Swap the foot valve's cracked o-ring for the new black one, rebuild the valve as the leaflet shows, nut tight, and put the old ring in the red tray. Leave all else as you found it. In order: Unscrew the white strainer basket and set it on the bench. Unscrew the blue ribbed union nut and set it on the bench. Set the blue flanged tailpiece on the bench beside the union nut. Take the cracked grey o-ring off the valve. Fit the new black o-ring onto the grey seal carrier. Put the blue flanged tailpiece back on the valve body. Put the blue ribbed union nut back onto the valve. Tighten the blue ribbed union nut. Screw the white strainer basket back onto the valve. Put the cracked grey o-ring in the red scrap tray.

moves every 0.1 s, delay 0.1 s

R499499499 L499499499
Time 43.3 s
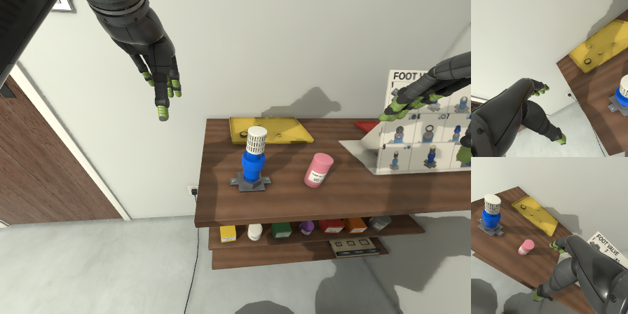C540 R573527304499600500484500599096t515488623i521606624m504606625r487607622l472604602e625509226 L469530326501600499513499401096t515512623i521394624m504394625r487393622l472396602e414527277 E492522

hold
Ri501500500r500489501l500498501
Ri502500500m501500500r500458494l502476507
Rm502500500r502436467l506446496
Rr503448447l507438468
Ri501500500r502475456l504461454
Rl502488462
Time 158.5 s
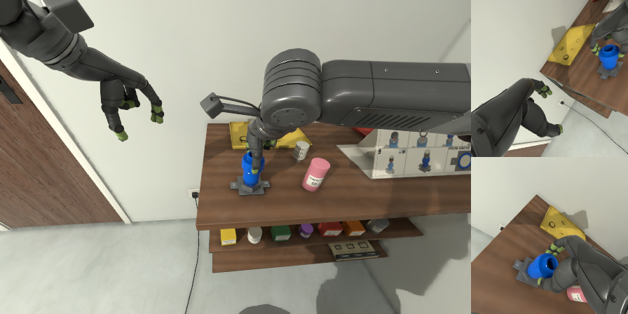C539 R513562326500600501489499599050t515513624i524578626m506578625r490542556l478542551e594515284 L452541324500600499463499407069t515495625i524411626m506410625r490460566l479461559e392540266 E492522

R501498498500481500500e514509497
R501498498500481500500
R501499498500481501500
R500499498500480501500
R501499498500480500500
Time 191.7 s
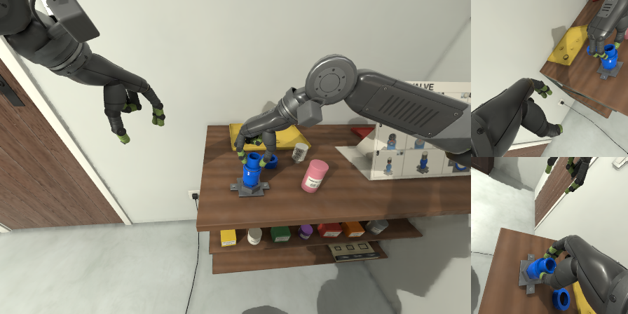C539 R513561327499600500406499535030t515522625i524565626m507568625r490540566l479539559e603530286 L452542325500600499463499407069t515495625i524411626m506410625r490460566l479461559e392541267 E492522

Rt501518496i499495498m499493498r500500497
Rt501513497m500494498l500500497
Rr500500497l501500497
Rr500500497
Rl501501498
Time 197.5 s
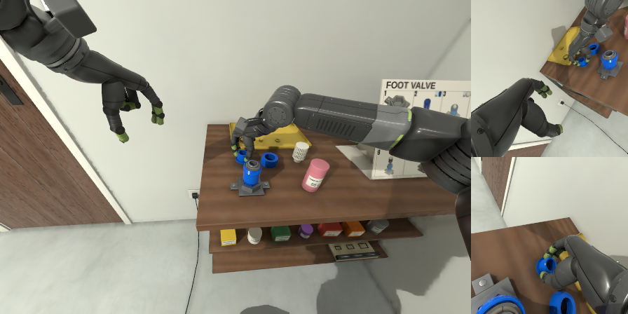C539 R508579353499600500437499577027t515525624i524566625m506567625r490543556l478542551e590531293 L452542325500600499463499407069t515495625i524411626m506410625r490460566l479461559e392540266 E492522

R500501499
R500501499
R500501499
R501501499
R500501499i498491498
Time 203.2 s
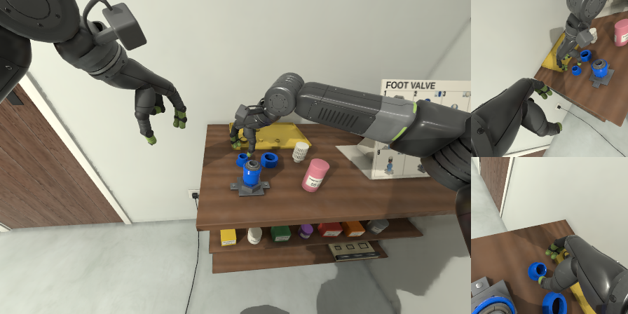C539 R508572356499600500438499578049t515515624i524579626m506578625r490540566l479539560e587529294 L466544326500600499458499409063t515491625i523413626m506414625r490460566l479461559e400540273 E492522

R503495525500504500500e484500506 L525503500501503500500t500501500i500499500m500501500r500500501l500500501
R503496527501504500500 L525504499500503500500t500496500i500502500m500503500r499500500l501500500
R503497527501504500500 L526503499500503500500t500504500m500499500r500500501l500500501
R503500527 L527504500500504500500t500501500m500501500
R501500525 L528503501500504499500
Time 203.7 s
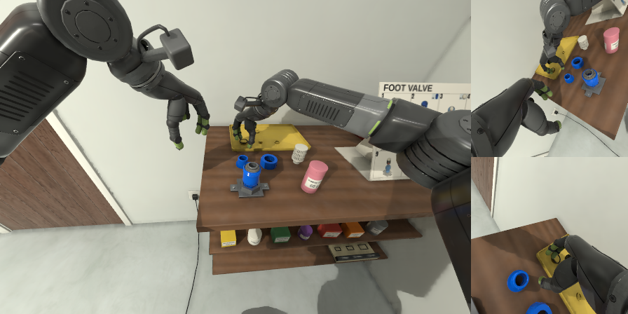C538 R509572370499600500443500582049t515515624i524579626m506579625r490540566l479539560e579532298 L479548327500600499453499412057t515489625i523416626m506417625r490460566l479461559e408540278 E492522

R501501523 L528503501500504499500t500499500i500502500
R501501519501501500500 L526503501500504500500t500496500i500501500m500502500
R502504517 L525504500501504500500t500499500i500501500
R501505516 L524505499501504500500t500497500i500502500m500502500
R501507515 L523507499500503500500t500492499i500505499m500505499r500500498l500500498
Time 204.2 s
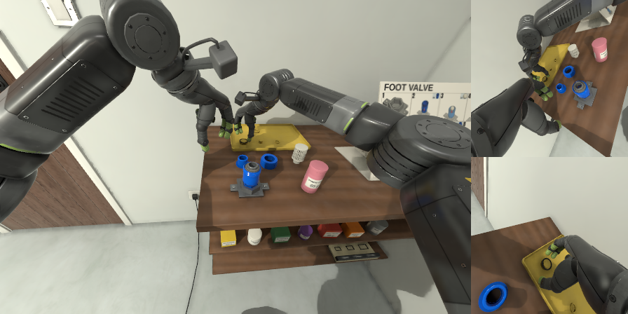C538 R510574381499600500444499583049t515515624i524579626m506579625r490540566l479539560e570536301 L493550328500600499447499415054t515487625i523417626m506418625r490460566l478461559e417541282 E492522

R500506513 L523507499500503500500t500499500i500500499m500501500r500500501l501500500
R500506510 L522507499500503500500t500495500i500502500m500503500r500500499l501500500
R500503505 L520506498t500504500i500500501m500499500r500500501l500500501e512501505
Re494501502 L519507498500502499500t500502500
R500499499 L516508499501502499500i500501500m500499500
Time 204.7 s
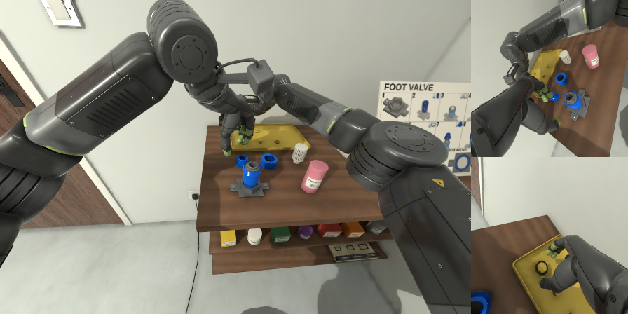C539 R510576386499600500444499583049t515515624i524579626m506579625r490540566l479539560e565537302 L504553327500600499443499418048t515484625i523420626m506421625r490460565l479461559e424540284 E492522

L515508499501502500500
L513512499500502500500
L513512500t500499500
L511511500500501500500i500501500m500501500
L509508499500501500500
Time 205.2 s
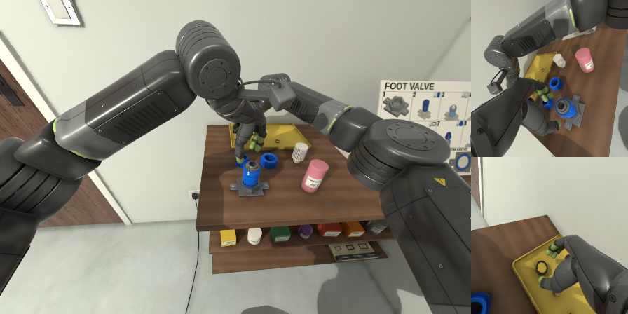C539 R510576387499600500444499583049t515515624i524579626m506579625r490540566l479539560e565537302 L511559328500600499441499420049t515485625i523421625m506420625r490460566l479461559e429543286 E492522

L505504498
hold
L500499499
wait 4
R499499497
hold
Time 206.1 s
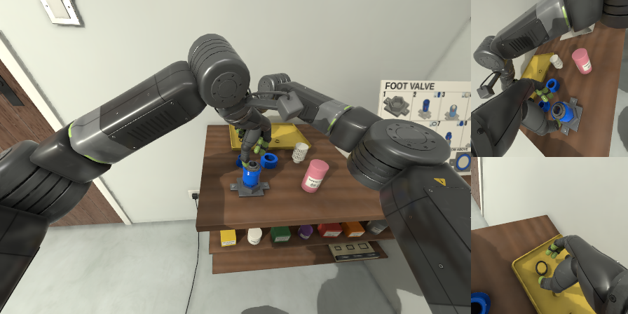C539 R510576387499600500444499583049t515515624i524579626m506579625r490540566l479539560e565537302 L513561328500600499440499420048t515485625i523422625m506421625r490460566l479461559e430544286 E492522

R499498498
hold
hold
hold
L499499499501497500500m500501500
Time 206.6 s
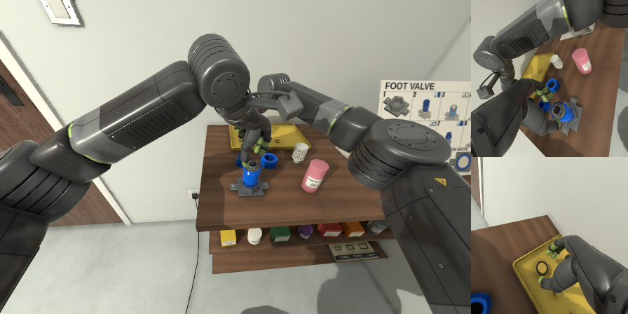C539 R510576386499600500444499583049t515515624i524579626m506579625r490540566l479539560e565537302 L513561328500600499440499420048t515485625i523422625m506421625r490460566l479461559e430544286 E492522

L499499499501494500500t500498500i500501500m500502500
L500499498500492500500t500495500i500502500
L500500498500490500500t500498500m500502500
L499501498500488500500t500496500i500502500m500502500
L499502499500487500500t500491498i500505499m500505499r500500497l500500498
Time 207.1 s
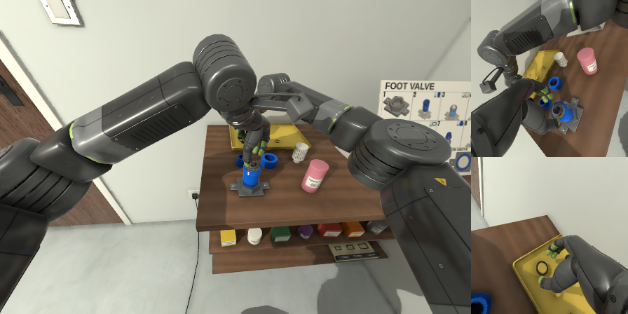C539 R510576386499600500444499583049t515515624i524579626m506579625r490540566l479539560e565537302 L513562328500600499452499412042t515481625i523424625m506424625r490460566l479461559e431542286 E492522

L500502499500487500500t500498500i500501500m500501500r500500501l501500500
L500503499500488500500t500501500i500501500m500501500r500500501l500500501
L500504498500489500500
L500505498500489500500t500501500m500499500
L499505499501490500500t500501500i500501500m500501500
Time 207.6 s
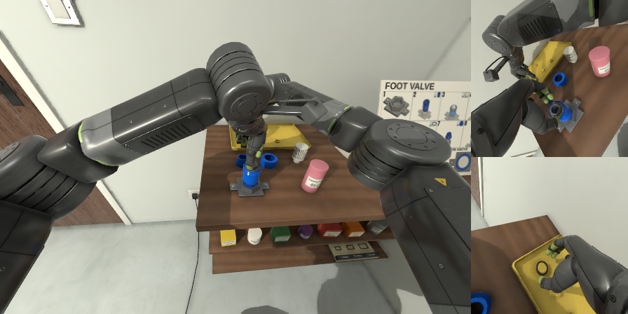C539 R510576386499600500444499583049t515515624i524579626m506579625r490540566l479539560e565537302 L513564328501600499472499404038t515480624i523426625m506426625r490460566l478461560e433542287 E492522

L499504500501492500500
L499503500500495500500
hold
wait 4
L499499498
L499499497
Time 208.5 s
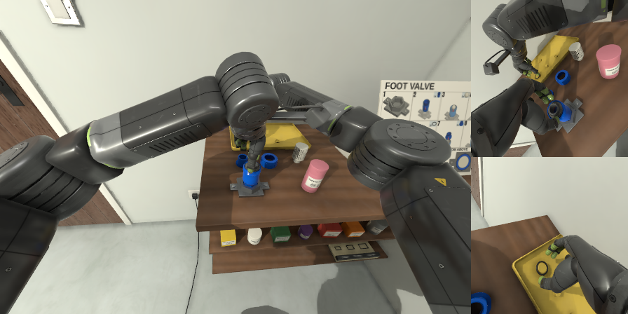C539 R510576386499600500444499583049t515515624i524579626m506579625r490540566l479539560e565537302 L513566329501600499479499402038t515480624i523427625m506427625r490460566l478461560e434542287 E492522

hold
L499499498
L499500499
L499501499
hold
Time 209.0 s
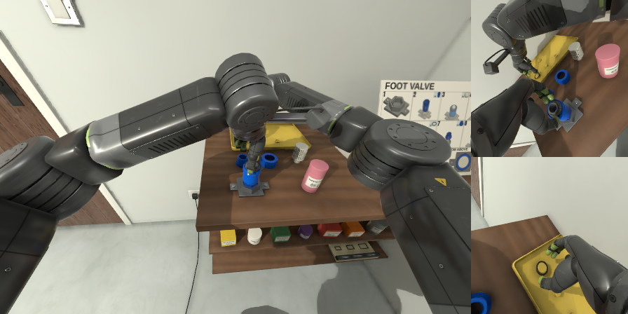C539 R510576386499600500444499583049t515515624i524579626m506579625r490540566l479539560e565537302 L513566328501600499479499402038t515480624i523427625m506427625r490460566l478461560e434542287 E492522

L499500499
L499500499
L500501499
L500501498
L500501498
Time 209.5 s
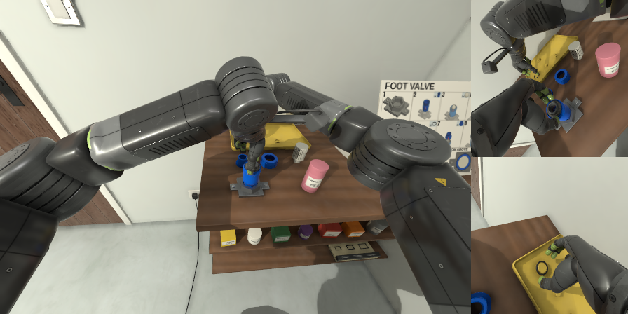C539 R510576386499600500444499583049t515515624i524579626m506579625r490540566l479539560e565537302 L513567328501600499479499402038t515480624i523427625m506427625r490460566l478461560e434543287 E492522

L499501498
L499499499
Li501501500
Lm500500501
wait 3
L500498499m501500500
L500497500t500497500m500501500
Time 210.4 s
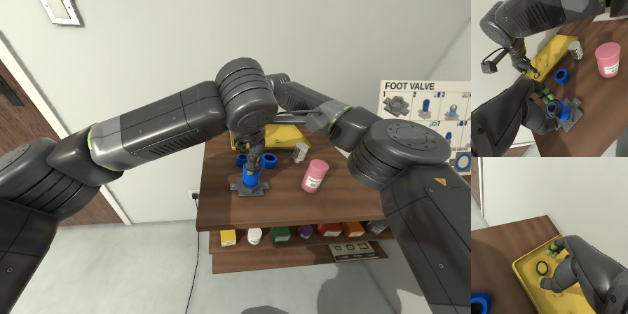C539 R510576386499600500444499583049t515515624i524579626m506579625r490540566l479539560e565537302 L513567328501600499479499402038t515480624i524427625m506426626r490460566l478461560e434543287 E492522

Lt500495500i499500500
hold
Lt500496500
Lt500496500
Lt500496500
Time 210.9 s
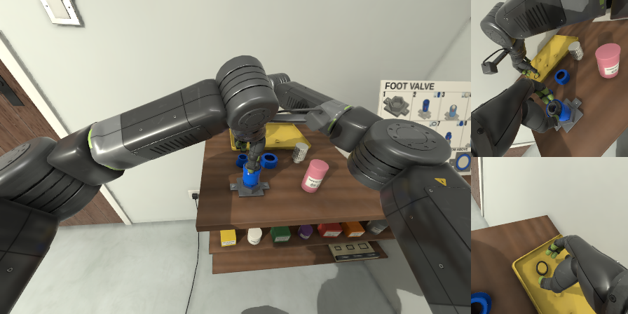C539 R510576386499600501444499583049t515515624i524579626m506579625r490540566l479539560e565537302 L513566328501600499479499402033t515476624i523427625m506427626r490460566l478461560e434543287 E492522

Lt500495500
Lt500495500
Lt500499499i500501500m500502499
Lt501495499i500503500m500504499r500500498l501500498
Lt501494498m500504499r500500497l501500497
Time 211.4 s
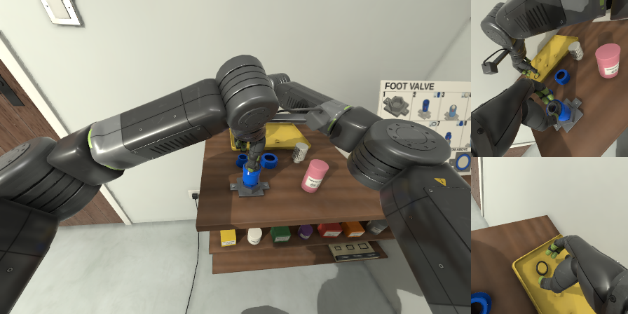C539 R510576386499600500444499583049t515515624i524579626m506579625r490540566l479539560e565537302 L513566328501600499479499402030t515473624i523428625m506428625r490460566l479461560e434542287 E492522

L500498499m500504499
L500497498r500500497l501500497
L500497498t501495499l500500499
L500496498t500499500m500502500r500500501l500500501
L499495499t500510501i500496500m500495501
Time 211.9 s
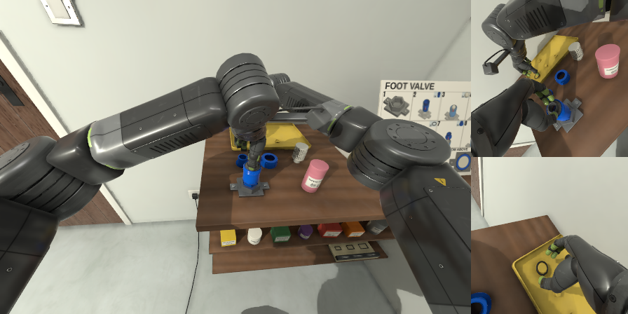C539 R510576386499600500444499583049t515515624i524579626m506579625r490540566l479539560e565537302 L513566328501600499479499402024t515469623i523430625m506431625r490460562l479461556e434542287 E492522

L499495499t500514501i500494500m500492501
Lr500500502l500500502
L499498499r500500502
hold
hold
hold
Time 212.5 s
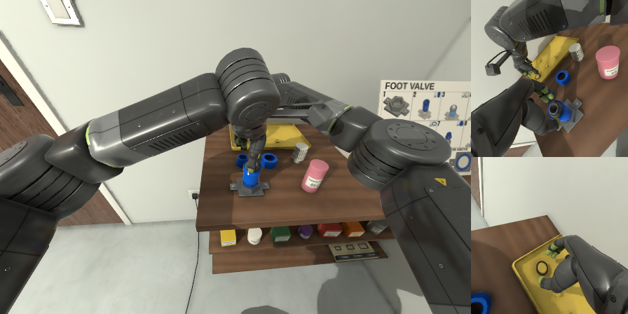C539 R510576386499600500444499583049t515515624i524579626m506579625r490540566l479539560e565537302 L513565328501600499479499402044t515483624i523424625m506423626r490460566l479461559e434541287 E492522

Li500499500
Lt500503501i500495501m500504498
Lt499512502i497486502m499518487
Lt500521500i495479500m499531468
Lt500524498i493478498m500528460
Lt500518497i494484497m501515466
Lm501501482
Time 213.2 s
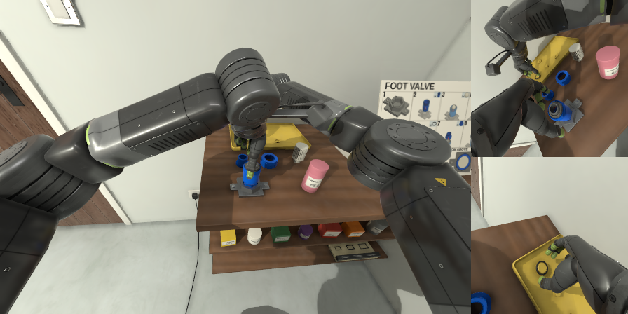C539 R510576386499600500444499583049t515515624i524579626m506579625r490540566l479539560e565537302 L513565328501600499479499402067t515509624i517397625m506457584r490460566l479461559e434541287 E492522

Lm501500491
Lm500500495
Lt500498501i500503501
Lt500492501i500508501
Lt500489501i500512501
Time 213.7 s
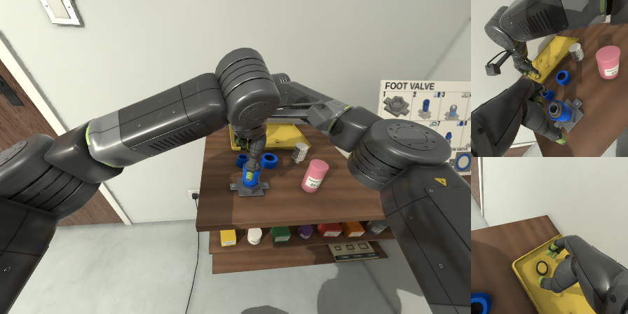C539 R510576386499600500444499583049t515515624i524579626m506579625r490540566l479539560e565537302 L513565328501600499479499402067t515510624i515400625m506456574r490460566l479461559e434541287 E492522

Lt500487501i500510500
hold
Li500506491
Lt500499498i500510484
Lt501495493i501511483
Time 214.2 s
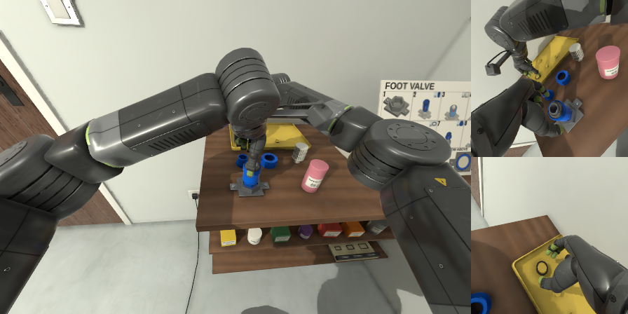C539 R510576386499600500444499583049t515515624i524579626m506579625r490540566l479539560e565537302 L513565328501600499479499402045t515497625i515417618m506456574r490460566l479461559e434541287 E492522

Lt500491486i500503492
Lt501489483i501503496
Lt500492489i500500499
Lt499495502i501508497m500500499r500500499l500500499
Lt499502502i500501499m501500500r500500501l500500501
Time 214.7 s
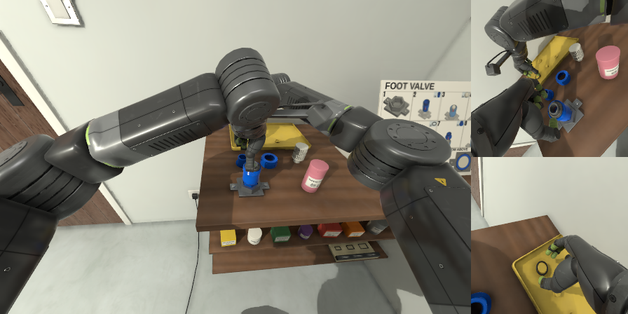C539 R510576386499600500444499583049t515515624i524579626m506579625r490540566l479539560e565537302 L513565328501600499479499402028t516483609i516424608m506456574r490460566l479461559e434541287 E492522

Lt500498498i500503499m500500499r499500500l500500501
Lt501490493i501507498m500500497r500500498l500500498
Lt501499496i500498501m500500501r499500500l499500500
Lt500500499i500501500m500500501r501500500l500500499
Lt500505500i499494502r500500502l500500501
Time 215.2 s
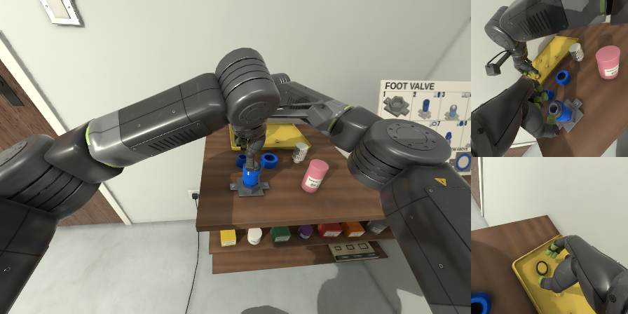C539 R510576386499600500444499583049t515515624i524579626m506579625r490540566l479539560e565537302 L513565328501600499479499402023t516480607i517427607m506457574r490460565l478461559e434541287 E492522

hold
Ll500500501
Lt500502500i500497500
L499501499
L499502499
L499504499
